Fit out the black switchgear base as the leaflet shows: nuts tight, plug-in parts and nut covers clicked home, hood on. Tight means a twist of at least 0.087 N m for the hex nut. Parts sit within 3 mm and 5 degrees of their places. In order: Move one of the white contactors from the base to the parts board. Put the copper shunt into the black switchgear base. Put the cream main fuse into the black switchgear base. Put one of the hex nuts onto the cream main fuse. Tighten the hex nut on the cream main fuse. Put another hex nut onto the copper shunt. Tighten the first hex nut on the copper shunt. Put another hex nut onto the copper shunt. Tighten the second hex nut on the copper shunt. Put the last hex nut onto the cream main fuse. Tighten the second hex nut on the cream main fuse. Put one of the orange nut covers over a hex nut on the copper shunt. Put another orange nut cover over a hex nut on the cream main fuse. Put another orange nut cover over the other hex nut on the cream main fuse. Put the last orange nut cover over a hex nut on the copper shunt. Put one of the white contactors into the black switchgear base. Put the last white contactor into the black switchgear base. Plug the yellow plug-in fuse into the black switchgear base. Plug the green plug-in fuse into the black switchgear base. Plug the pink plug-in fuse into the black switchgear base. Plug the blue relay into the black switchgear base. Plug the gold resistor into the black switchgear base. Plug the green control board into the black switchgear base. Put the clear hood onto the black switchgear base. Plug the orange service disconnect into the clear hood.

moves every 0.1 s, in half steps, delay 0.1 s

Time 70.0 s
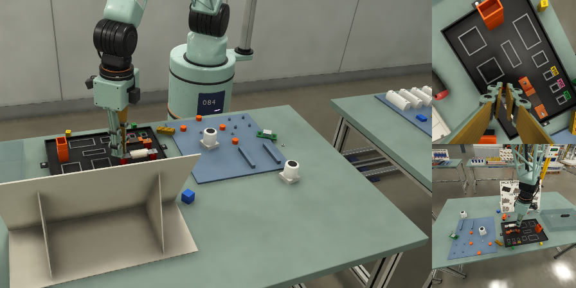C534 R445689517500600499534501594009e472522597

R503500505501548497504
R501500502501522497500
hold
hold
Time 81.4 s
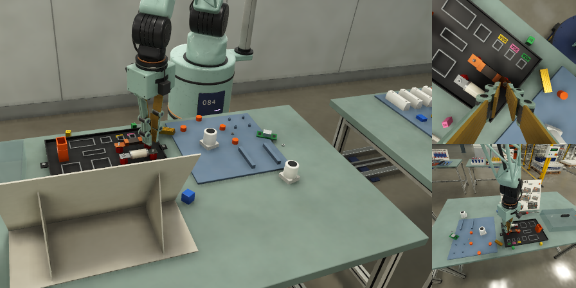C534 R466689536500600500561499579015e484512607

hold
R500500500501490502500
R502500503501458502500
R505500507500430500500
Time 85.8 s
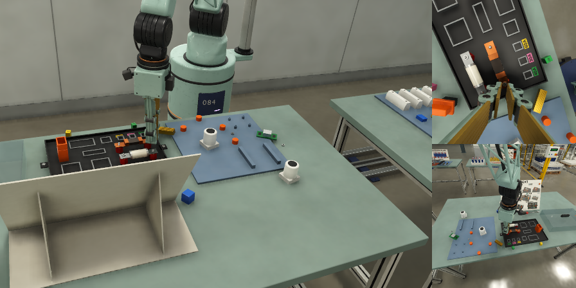C534 R467689538500600500504500600013e484511608

R498500511500416500500
R497500509500416500500
R495500511500416500500
R493500507500416500500
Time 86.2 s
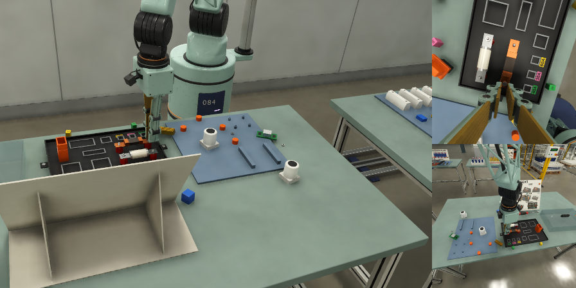C534 R467689540500600500446500584013e484511609

R490500507500416500500
R491500504500416500500
R491500504500416500500
R492500503501432502487
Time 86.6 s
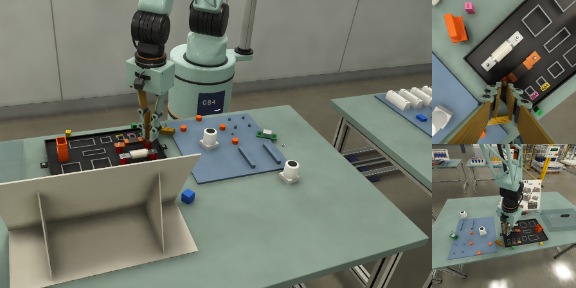C534 R465689541501600500408501538013e483510610

R495500503501460502500
R500500500500502500500
R506500498500548500500
R509500496500576500500
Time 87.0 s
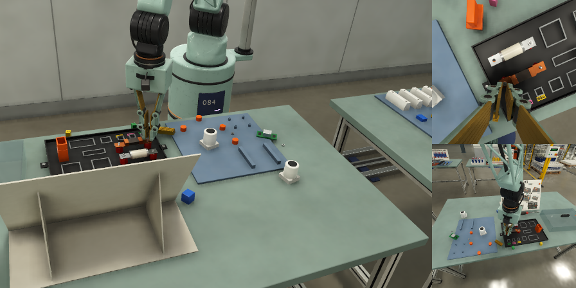C534 R464689542501600500402501521009e482510610

R508500494500586500500
R507500493500586500500
R507500493500586500500
R506500491499586498500
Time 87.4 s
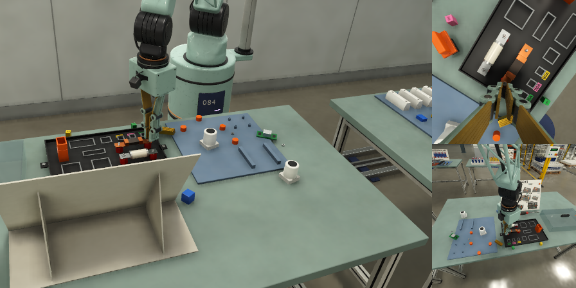C534 R466689541499600501432499573009e484511609

R503500491496584498500
R502500492497584499500
R500500490498586501500
R499500491500586500500
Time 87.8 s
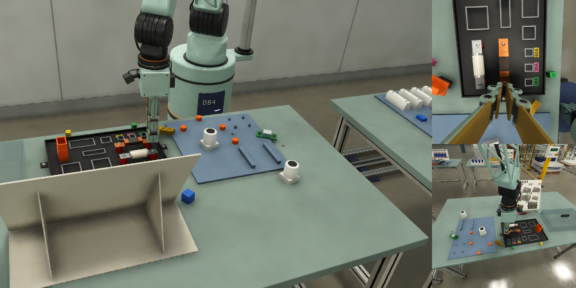C534 R467689539500600500486500599009e484511608

R496498491499584498500
R494498492497584499500
R494500492498580501514
R495500496499556503504
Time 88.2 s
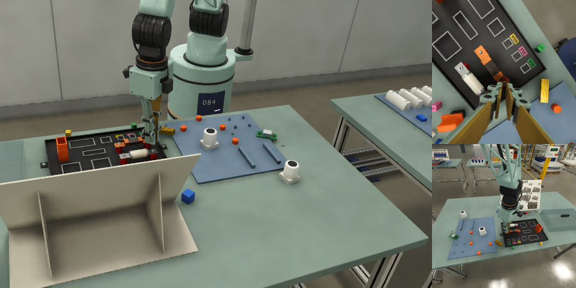C534 R467689536501600500545499589009e484512607

R497498499499522503500
R501500504498474501500
R503500508498436501500
R504500509500418500500
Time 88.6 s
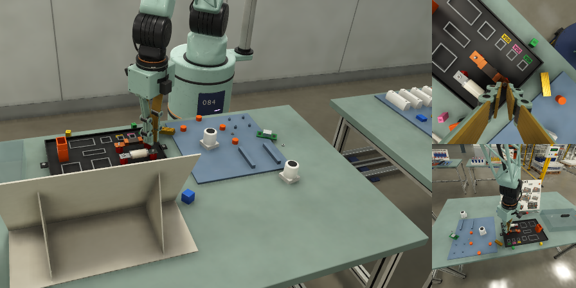C534 R466689537500600500549500587013e484512607

R504500509500414500500
R501500509500414500500
R500500510500416500500
R498500511500416500500
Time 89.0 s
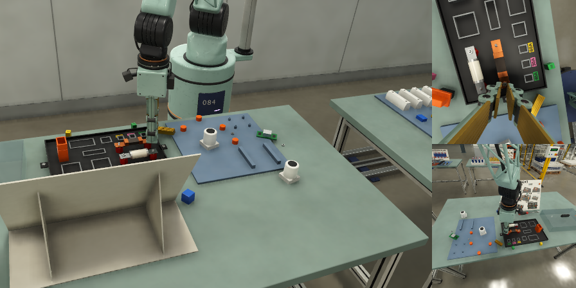C534 R467689538500600500489500599013e484511608

R495500511500416500500
R494500509500416500500
R493500507500416500500
R493500507500416500500
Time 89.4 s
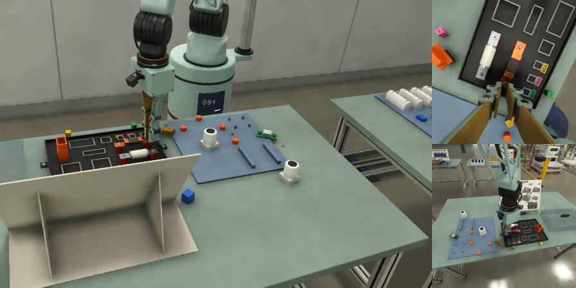C534 R466689540500600500434500575013e484510609

R492500506500416500500
R489500505501414502500
R491500504501432502487
R496500501500460500500
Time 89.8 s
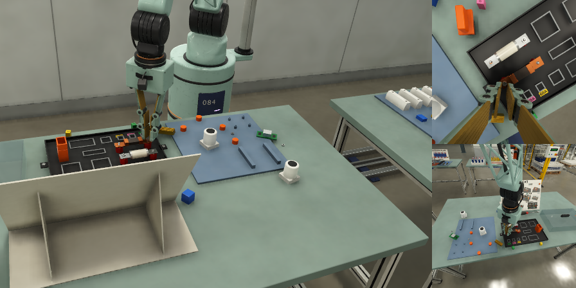C534 R464689542500600500403500524013e483510610

R502500499500504500500
R505500497500548500500
R509500496501576502500
R508500494500584500500
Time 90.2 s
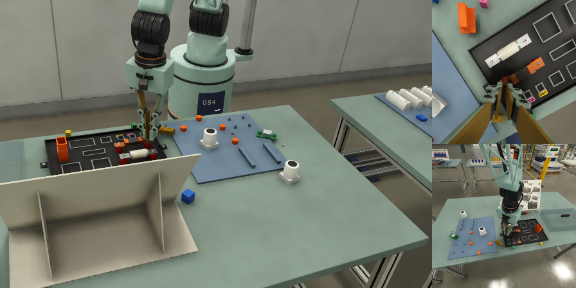C534 R465689542500600500406500535009e483510610

R507500493499586498500
R507500493498586497500
R506500491499586498500
R503500491500586500500
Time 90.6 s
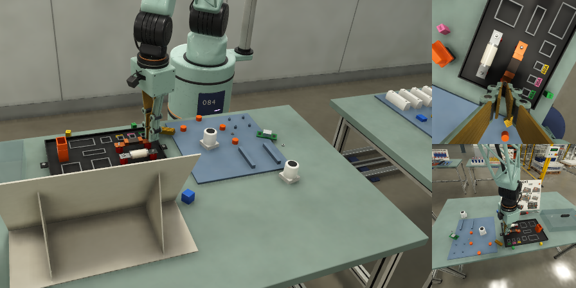C534 R467689540500600501444500583009e484511609

R500500490497586499500
R500498490497584499500
R499498491497584499500
R496498491500586500500
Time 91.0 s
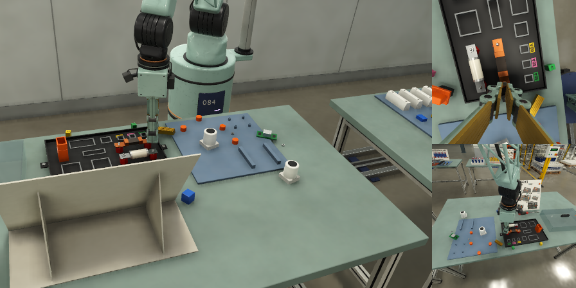C534 R467689538500600501501499600009e484511608

R494498492498586501500
R494498492498580501515
R495498496499554503504
R497498499498528501500
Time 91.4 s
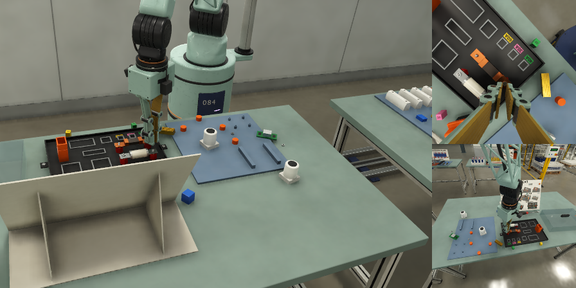C534 R467689536501600500556499583010e484512607

hold
hold
hold
hold
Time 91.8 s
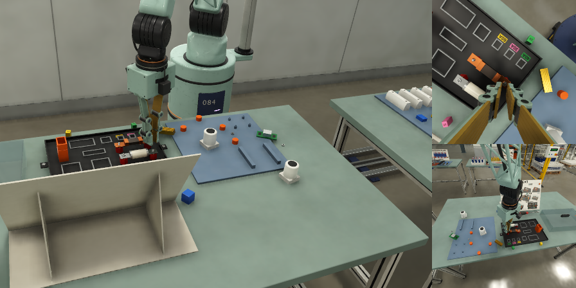C534 R466689536501600500561500579013e484512607

hold
hold
R502500503501466502500
R503500508500432500500
R504500509500416500500
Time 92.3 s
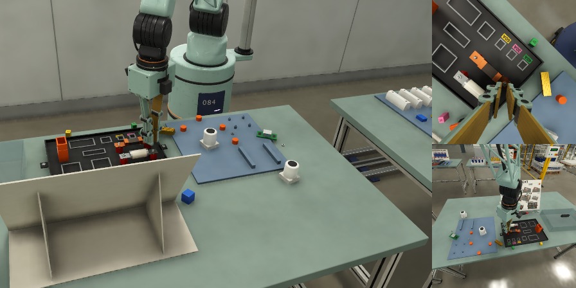C534 R467689536500600500548500588013e484512607

R502500511500416500500
R502500511500416500500
R498500511500414500500
R497500509500414500500
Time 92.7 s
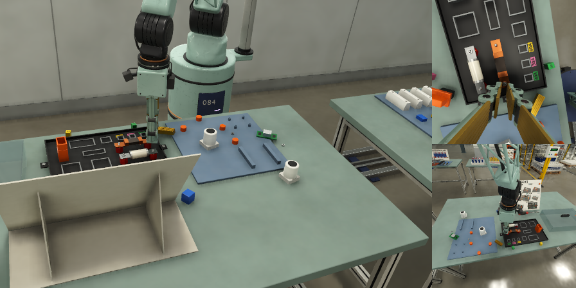C534 R467689539500600500489500599013e484511608

R497500509500416500500
R494500509500416500500
R493500507500416500500
R493500507501416502500
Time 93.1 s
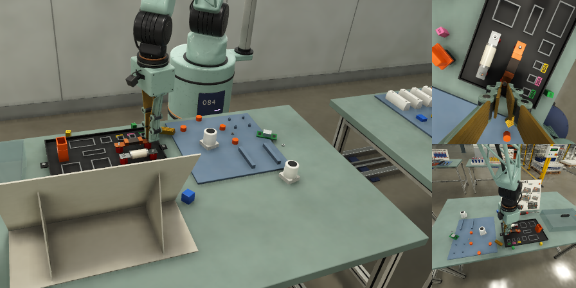C534 R466689540500600499434501575013e484510609

R492500506501416502500
R491500504500416500500
R491500504500432500487
R495500503500460500500
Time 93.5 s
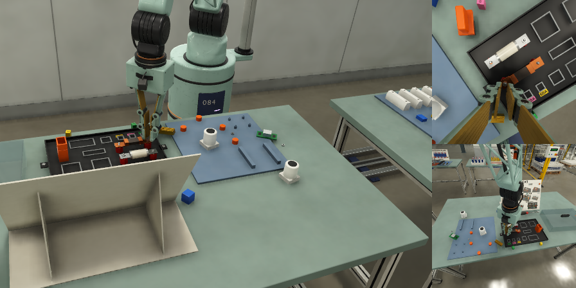C534 R464689542500600500403500525013e483510610

R500500500500502500500
R505500497500548500500
R509500496501576502500
R508500494500586500500
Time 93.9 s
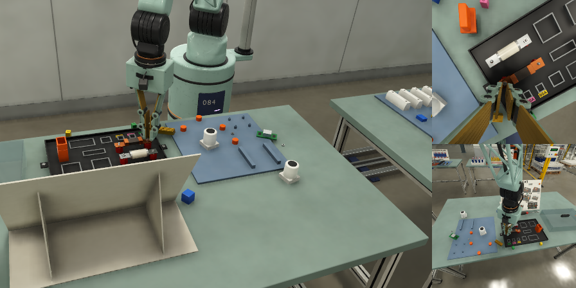C534 R465689542500600500406500535009e483510610

R507500493499586498500
R506500491498586497500
R506500491499586498500
R503500491500586500500
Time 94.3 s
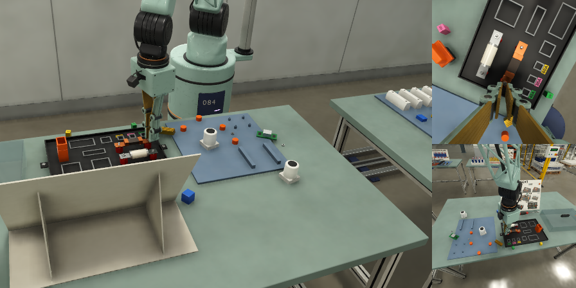C534 R467689540500600501443500582009e484511609

R500500490497586499500
R500500490497586499500
R499500491497586499500
R496500491500586500500
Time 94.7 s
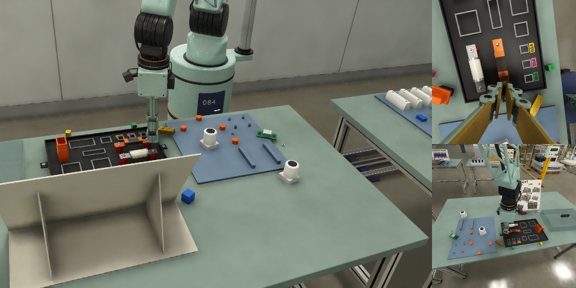C534 R467689538500600500501500600009e484511608

R494500492500586500500
R494500492498580501514
R495500496498556501504
R497500499498522501500
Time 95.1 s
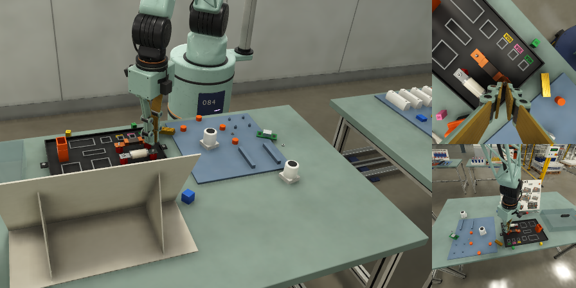C534 R467689536501600500556499583009e484512607

R499500506499474503500
R501500509499436503500
R502500511500418500500
R501500512500414500500
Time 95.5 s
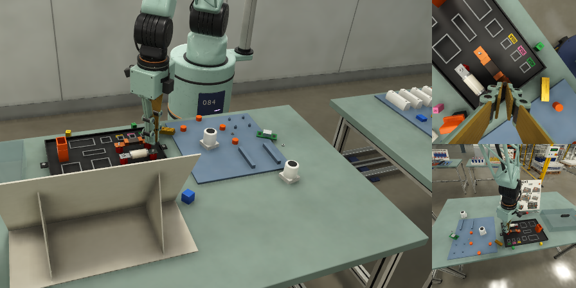C534 R467689537500600500535500594010e484512607

R501500512500414500500
R501500512500414500500
R498500511501416502500
R497500509501416502500
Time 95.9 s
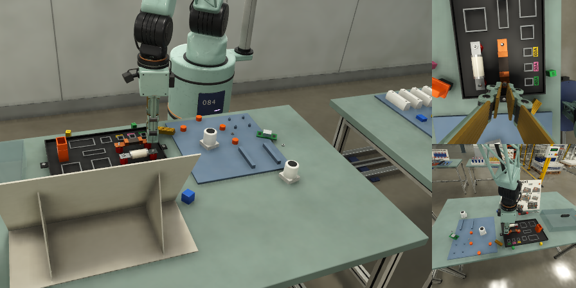C534 R467689539500600499474501597013e484511609

R494500509500416500500
R493500507502416499500
R493500507502416499500
R492500506500416500500
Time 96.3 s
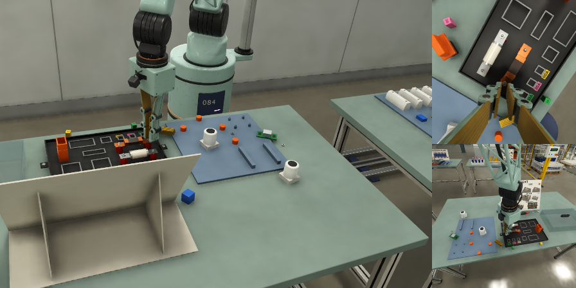C534 R466689541500600500424500565013e483510610

R489500505500414500500
R491500504500432500487
R496502501501460502500
R500500500501502502500
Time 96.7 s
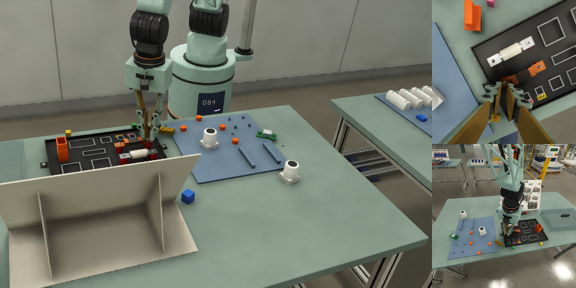C534 R464689542501600500401501517013e482510610

R506500498500546500500
R508500494500576500500
R510500493500586500500
R509500492500588500500
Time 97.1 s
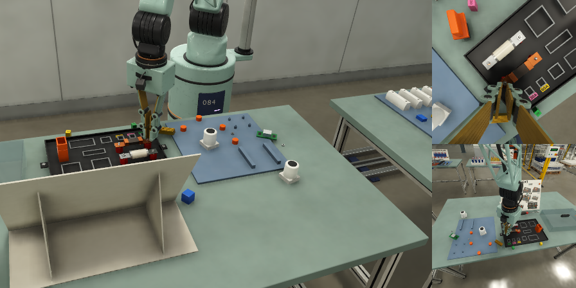C534 R465689542500600501412499548009e483510610

R506500491497588499500
R505498489497588499500
R502498489497586499500
R500498490499586498500
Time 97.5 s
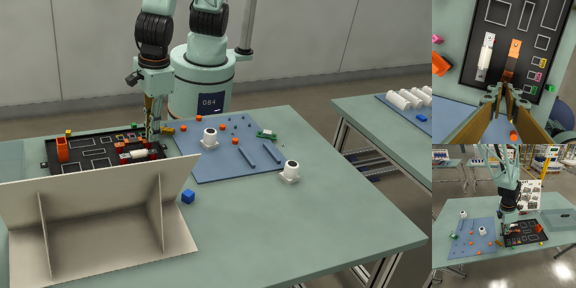C534 R467689540500600501457499590009e484511609

R499498488497586499500
R498498489498586501500
R496498491499588503500
R494498492498588501500
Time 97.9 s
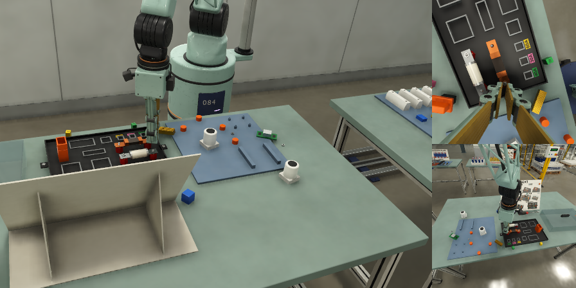C534 R467689537500600501515499599009e484512607

R494498492498582501515
R495498496498556501504
R496498498499528503500
R498500501498510501500
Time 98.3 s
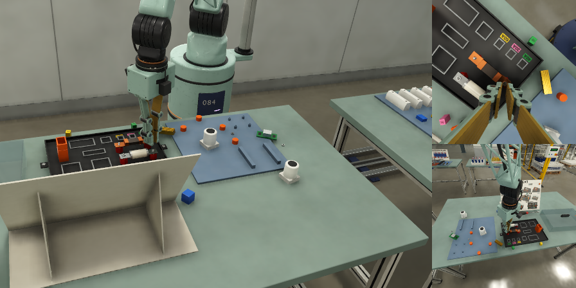C534 R466689536501600500559499581016e484512607

hold
hold
R500500500
hold
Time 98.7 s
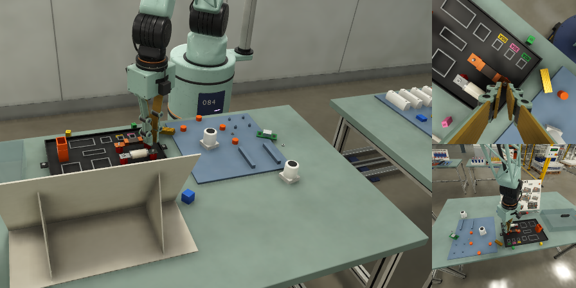C534 R466689536500600500561500579013e484512607

hold
hold
R502500503500466500500
R505500507500432500500
R504500509500416500500
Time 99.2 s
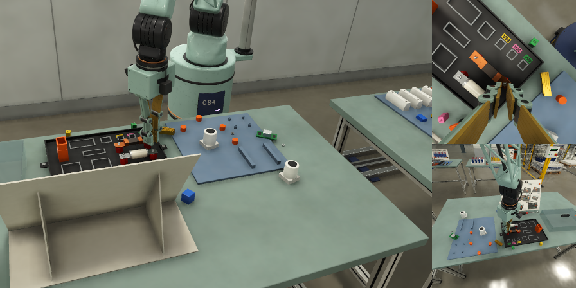C534 R467689536500600500548500588013e484512607

R502500511500416500500
R501500512500416500500
R501500512500416500500
R498500511500416500500
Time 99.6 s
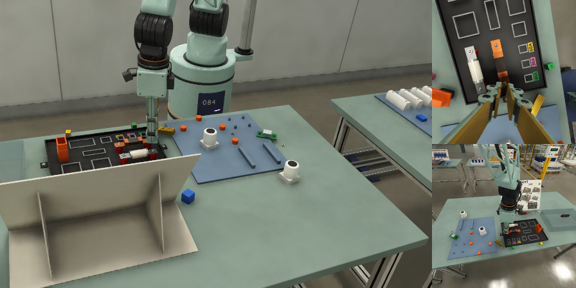C534 R467689538500600500497500600013e484511608

R495500511500414500500
R494500509500414500500
R493500507500416500500
R492500506500416500500
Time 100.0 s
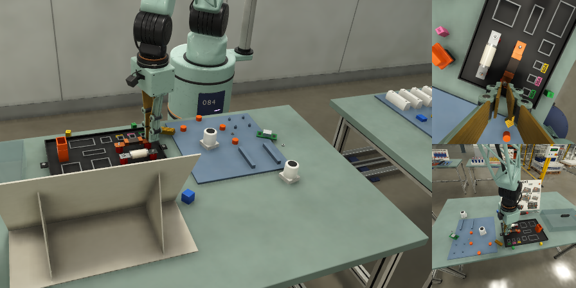C534 R466689541500600500434501575013e484510609

R491500504500416500500
R491500504501416502500
R491500504501432502487
R495500503500462500500
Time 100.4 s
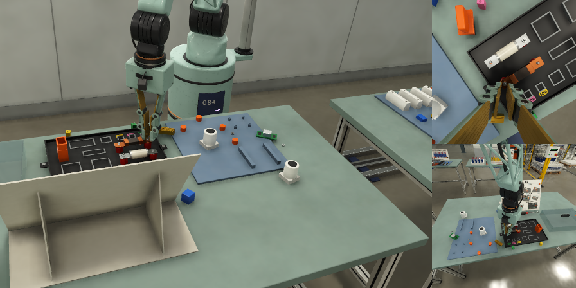C534 R464689542500600500403500524013e483510610

R500500500500504500500
R506500498500546500500
R509500496500576500500
R508500494500586500500
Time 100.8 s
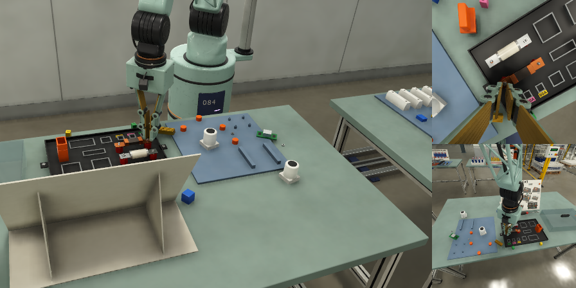C534 R465689542500600500406500535009e483510610

R507500493500586500500
R506498491499584498500
R506498491498584497500
R503498491496586498500
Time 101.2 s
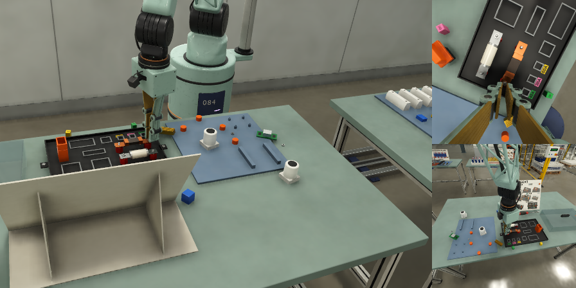C534 R467689540500600501444499583009e484511609

R500500490498586501500
R499500491498584501500
R499498491499584498500
R496498491497584499500
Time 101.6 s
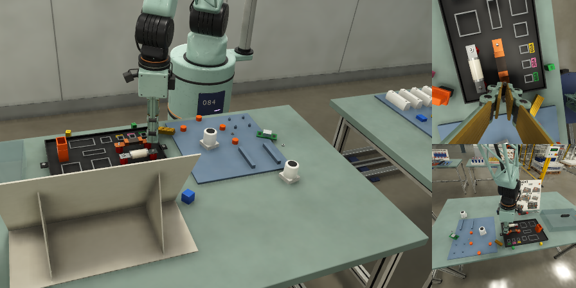C534 R467689538500600501501499600009e485511608

R494500492498586501500
R494500492499580503514
R495500496498554501504
hold
